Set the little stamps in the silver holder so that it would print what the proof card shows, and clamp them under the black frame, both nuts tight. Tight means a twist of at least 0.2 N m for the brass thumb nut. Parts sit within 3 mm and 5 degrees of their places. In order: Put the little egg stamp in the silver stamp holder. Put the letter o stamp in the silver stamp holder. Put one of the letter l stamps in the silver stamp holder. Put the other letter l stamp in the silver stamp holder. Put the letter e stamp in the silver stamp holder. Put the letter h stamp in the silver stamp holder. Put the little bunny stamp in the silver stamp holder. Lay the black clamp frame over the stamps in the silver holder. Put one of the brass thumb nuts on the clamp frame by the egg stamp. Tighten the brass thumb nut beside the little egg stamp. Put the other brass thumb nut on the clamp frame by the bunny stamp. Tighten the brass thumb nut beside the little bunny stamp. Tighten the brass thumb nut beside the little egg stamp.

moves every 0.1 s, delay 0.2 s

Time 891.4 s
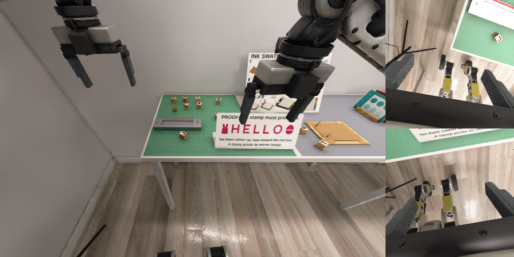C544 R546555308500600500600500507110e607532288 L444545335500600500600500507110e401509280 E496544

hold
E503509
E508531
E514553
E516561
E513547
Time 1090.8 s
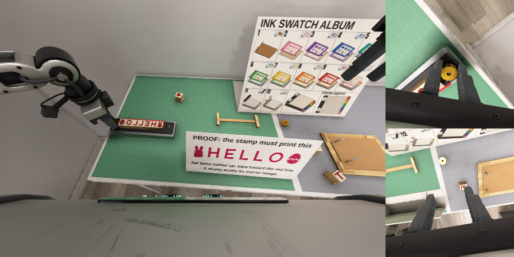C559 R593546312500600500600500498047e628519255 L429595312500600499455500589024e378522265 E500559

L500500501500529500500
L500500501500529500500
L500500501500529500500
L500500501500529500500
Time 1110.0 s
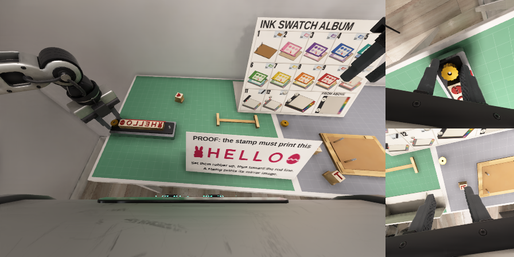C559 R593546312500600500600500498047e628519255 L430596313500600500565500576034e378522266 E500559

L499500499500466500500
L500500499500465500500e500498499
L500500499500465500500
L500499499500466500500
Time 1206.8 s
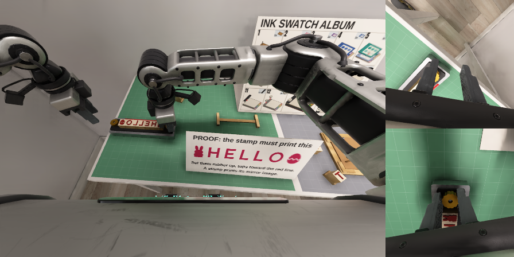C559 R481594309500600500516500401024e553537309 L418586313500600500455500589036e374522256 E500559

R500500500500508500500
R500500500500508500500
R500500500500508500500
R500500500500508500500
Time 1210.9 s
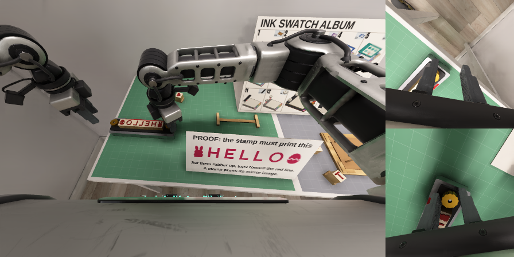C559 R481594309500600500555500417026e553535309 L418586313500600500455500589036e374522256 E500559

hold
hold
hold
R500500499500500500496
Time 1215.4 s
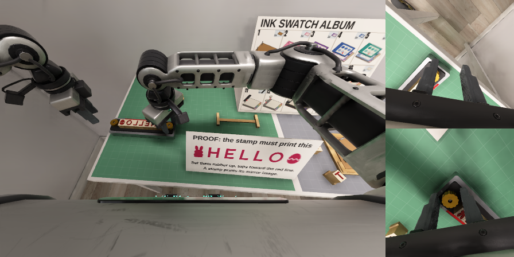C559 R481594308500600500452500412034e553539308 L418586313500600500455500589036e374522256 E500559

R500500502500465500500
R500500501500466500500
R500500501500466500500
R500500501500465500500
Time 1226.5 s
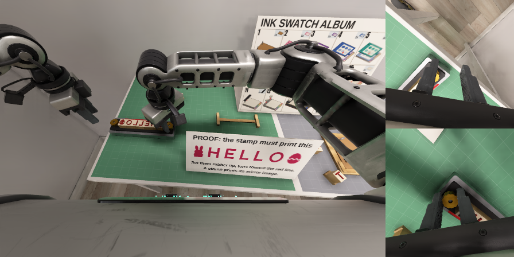C559 R481594308500600500435500424039e553539308 L418586313500600500455500589036e374522256 E500559

hold
R500500499500497500500
R500500500500485500500
R501500501500473500500
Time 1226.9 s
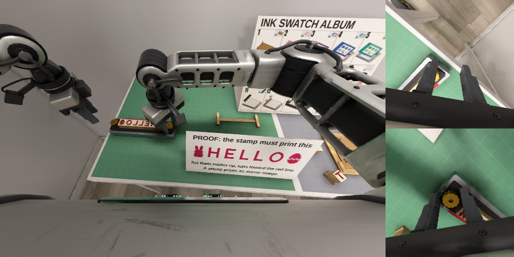C559 R481594308500600500436500423034e553539308 L418586313500600500455500589036e374522256 E500559

R501500501500467500500
R500500501500465500500
R500500501500465500500
R501500501500466500500
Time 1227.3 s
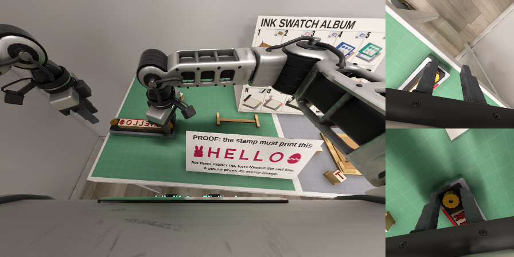C559 R481594308500600500476500403034e553538309 L418586313500600500455500589036e374522256 E500559

R501500501500466500500
R500500501500465500500
R499501502499465500500
R499501501499468500500
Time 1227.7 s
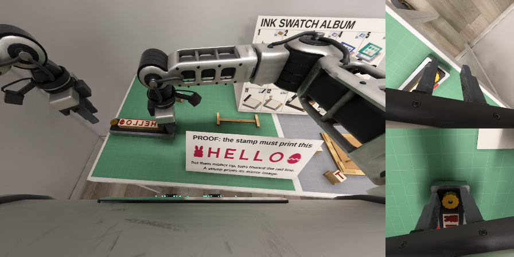C559 R481594309500600501527501404034e553536309 L418586313500600500455500589036e374522256 E500559

R499500501500480500500
hold
hold
R500500500500500500500
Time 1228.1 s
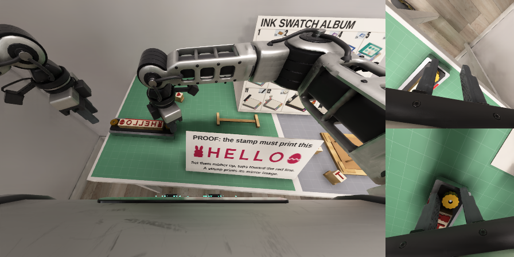C559 R481594309500600500555500417034e553535309 L418586313500600500455500589036e374522256 E500559

R500500500500500500466
hold
hold
R500500500
hold
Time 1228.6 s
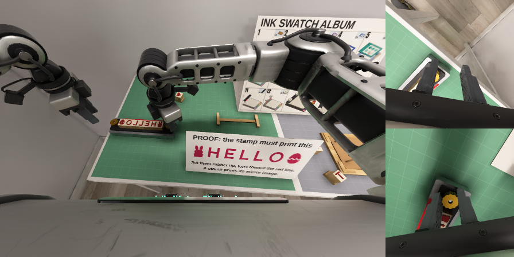C559 R481594309500600500555500417024e553535309 L418586313500600500455500589036e374522256 E500559

hold
R500500500500506500500
R501500499500511500500
R501500499500514500500
R500500499500513500500e501506499
R500500499500510500500
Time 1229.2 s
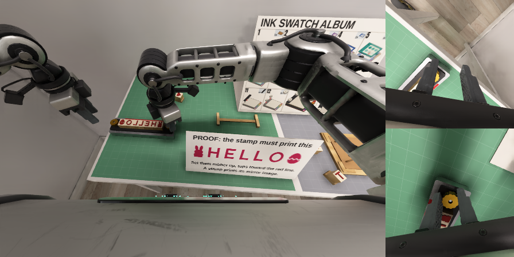C559 R481594309500600500547500412024e553535309 L418586313500600500455500589036e374522256 E500559

R500500500500507500500
R500500500500505500500
R500500500500505500500
R500500500500505500500
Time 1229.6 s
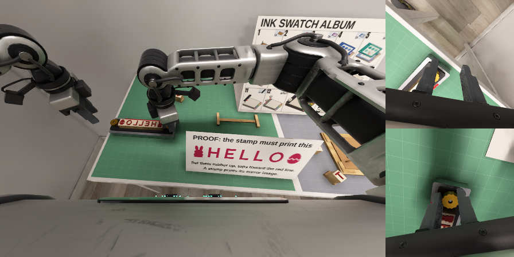C559 R481594309500600500535500406024e553537309 L418586313500600500455500589036e374522256 E500559

R500500500500505500500
R500500500500505500500
R500500500500505500500
R500500500500505500500
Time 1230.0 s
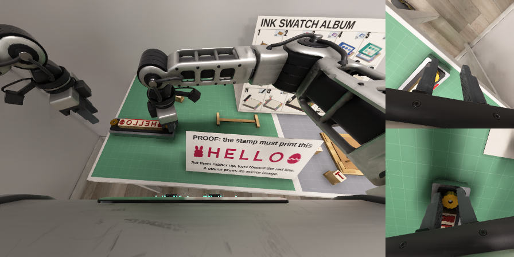C559 R481594309500600500529500404024e553537309 L418586313500600500455500589036e374522256 E500559

R500500500500505500500
R500500500500505500500
R500500500500506500500
R500500500500509500500
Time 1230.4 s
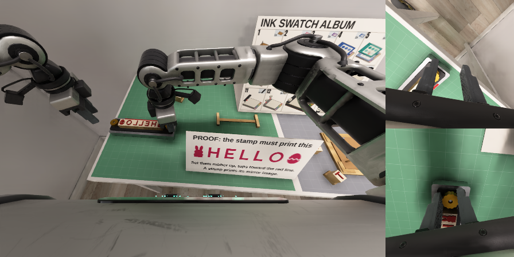C559 R481594309500600500523500403024e553537309 L418586313500600500455500589036e374522256 E500559

R500500500500512500500
R500500499500514500500
R500499499500514500500
R500499500500514500500
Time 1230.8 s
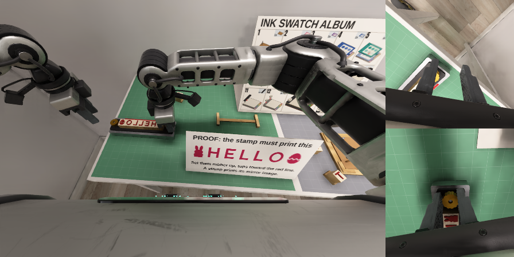C559 R481594309500600500509500400024e553538309 L418586313500600500455500589036e374522256 E500559

R500500500500514500500
R500500500500514500500
R500500500500513500500
R500500500500510500500
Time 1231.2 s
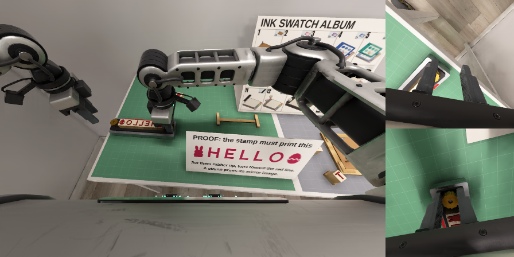C559 R481594309500600500489500401024e553538308 L418586313500600500455500589036e374522256 E500559

R500500501500507500500
R500500501500506500500
R500500501500506500500
R500500501500505500500
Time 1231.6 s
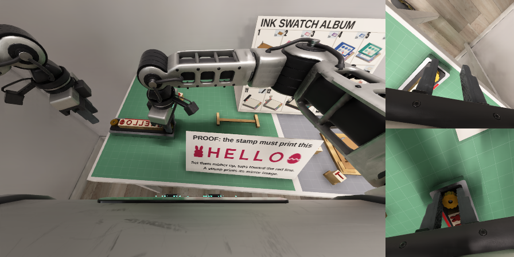C559 R481594308500600500477500403024e553539308 L418586313500600500455500589036e374522256 E500559

R500500501500505500500
R500500501501505500500
R500500501501505500500
R500500501500505500500
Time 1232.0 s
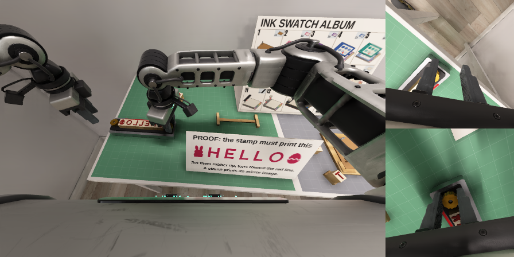C559 R481594308500600500470500405024e553539308 L418586313500600500455500589036e374522256 E500559

R500500501500506500500
R500500501500506500500
R500500500500506500500
R500500500500509500500
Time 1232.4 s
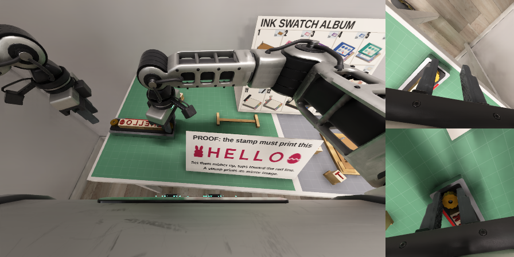C558 R481594308500600500464500407024e553539308 L418586313500600500455500589036e374522256 E500559

R500500500500512500500
R500500500500514500500
R500500500501514500500
R500500500501514500500
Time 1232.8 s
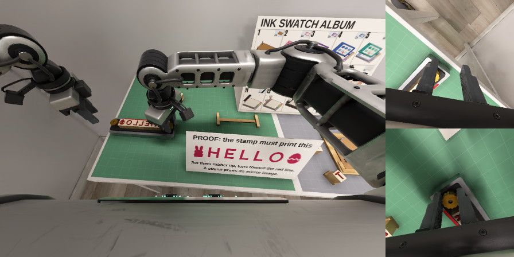C559 R481594308500600500452500412024e553540308 L418586313500600500455500589036e374522256 E500559

R500500500500513500500
R500500500500509500500
hold
hold
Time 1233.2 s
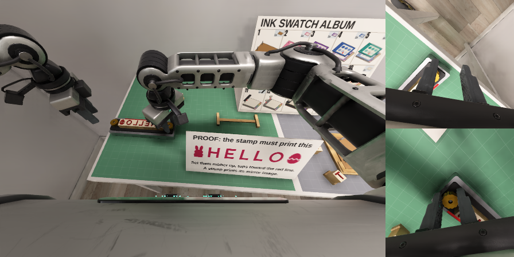C559 R481594308500600500437500423024e553540308 L418586313500600500455500589036e374522256 E500559

R500500501500501500515
R500500501500501500512
R500500500
hold
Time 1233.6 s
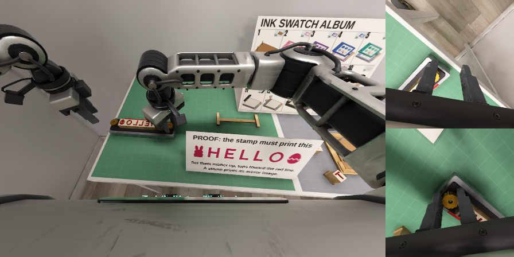C559 R481594308500600500435500424038e553540308 L418586313500600500455500589036e374522256 E500559

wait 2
R500499500500499500500
R500497500
R500495500500498500500
R500492500500497500503
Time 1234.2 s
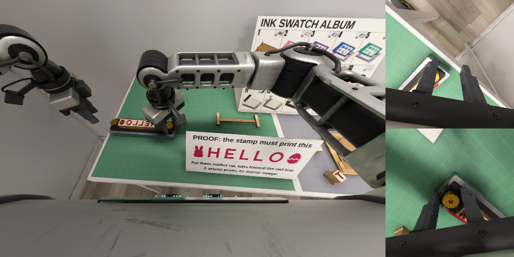C559 R481594308500600500436500424036e553540308 L418586313500600500455500589036e374522256 E500559

R500490500500496500500
R500487500500496500506
R503482501500493500500
R505475502500490500512
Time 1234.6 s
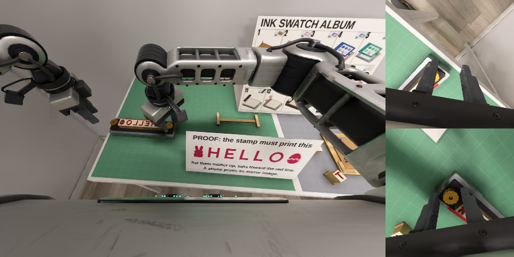C559 R481590308500600500439500421036e553538309 L418586313500600500455500589036e374522256 E500559

R508471504500488500500
R510469504500486500504
R514469503500486500500
R517470502500486500503e514480501
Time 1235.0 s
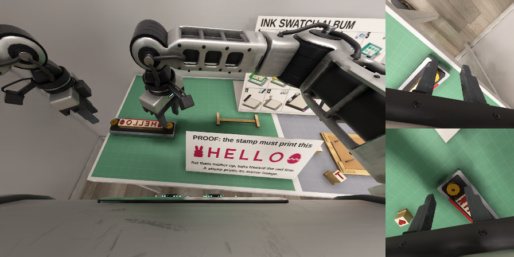C559 R483579309500600500452500412052e556531310 L418586313500600500455500589036e374522256 E500559

R521474501499486500500e519480500
R524478501499487499500e523480498
R525479501500487500500
R525480501500487500504e524485496
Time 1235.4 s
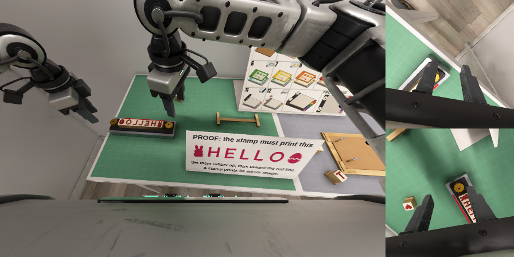C559 R491567310500600500472500404055e564522310 L418585313500600500455500589036e374521256 E500559

R522482501500488500500e521483495
R518485501500490499500e516484495
R512490500500493499500e511489496
R506493500500496500500e506495498
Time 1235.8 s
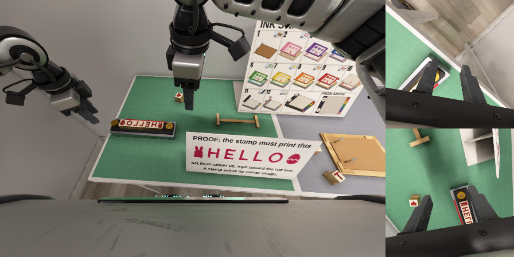C559 R501560310500600501490500401059e573517308 L418587312500600500455500589036e374523256 E500559

R503497500
hold
R500500500
hold
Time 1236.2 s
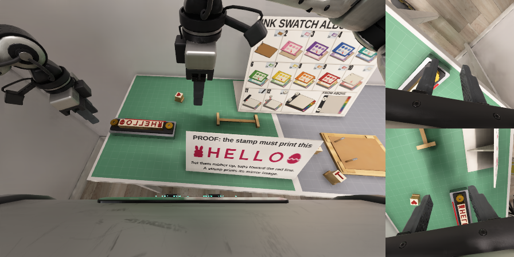C559 R504557311500600500495500400059e575515307 L418586313500600500455500589036e374522256 E500559

hold
L502501500
L504501500500499500500
L508502499500498500500
L511503499500497500500
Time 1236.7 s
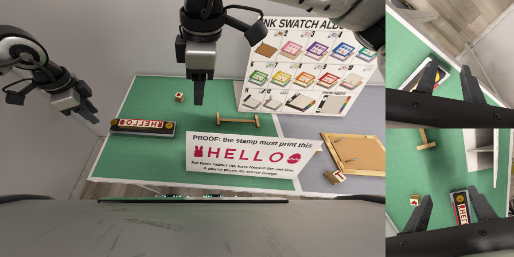C559 R504557311500600500495500400059e575515307 L419586313500600500454500589036e374522257 E500559

L515504498500496500500
L517504498500496500500
L516505498500496500500
L513506498500497500500
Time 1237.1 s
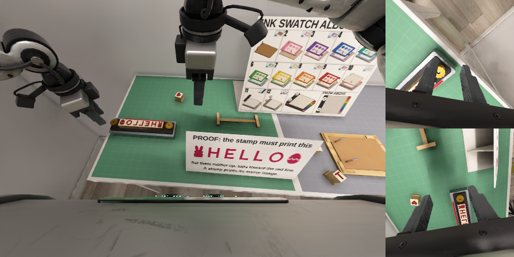C559 R504557311500600500495500400059e575515307 L425588312500600500450500586036e376522260 E500559

L509506498
L506505499
L503504500
L502502500
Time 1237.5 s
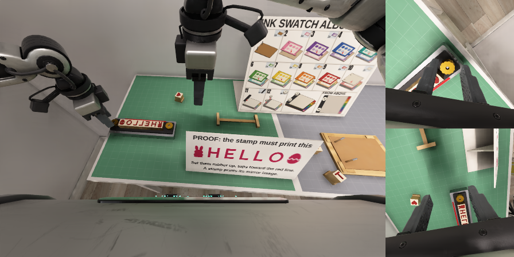C559 R504557311500600500495500400059e575515307 L429590311500600500447500585036e377522263 E500559

hold
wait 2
L500501501
L500502501
L500503500
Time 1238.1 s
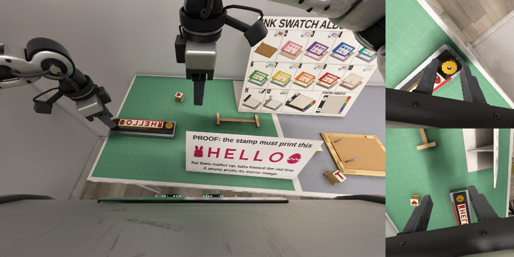C559 R504557311500600500495500400059e575515307 L430591311500600500447500585036e377522264 E500559

L499504500
L499505500501499500497
L500506500501499500497
L500506500
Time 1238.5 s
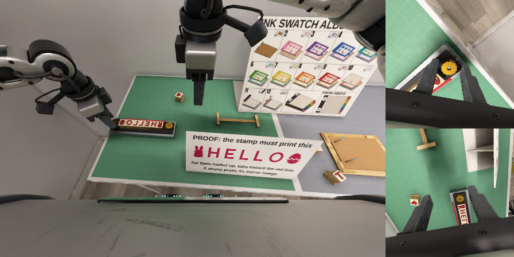C559 R504557311500600500495500400059e575515307 L430592311500600500447500585036e377523264 E500559

L500505500
L500504500
hold
hold
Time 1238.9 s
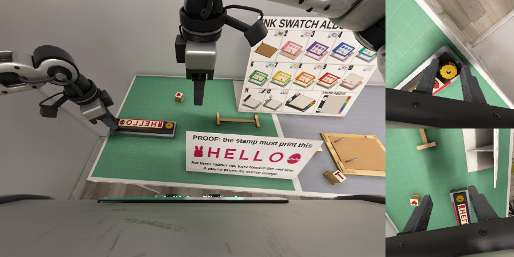C559 R504557311500600500495500400059e575515307 L430594311500600500447500585033e377523264 E500559

hold
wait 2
L500500500500500500467
hold
hold
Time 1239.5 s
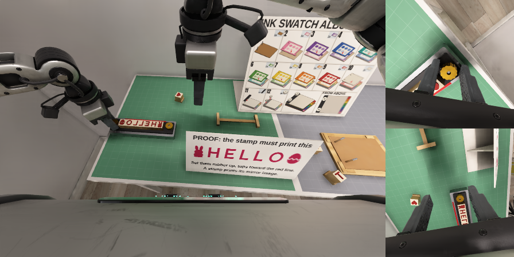C559 R504557311500600500495500400059e575515307 L430595311500600500447500585024e377523264 E500559

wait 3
L499500500500505500500
L500500501500509500500
L500500501500512500500
L500500501500512501500
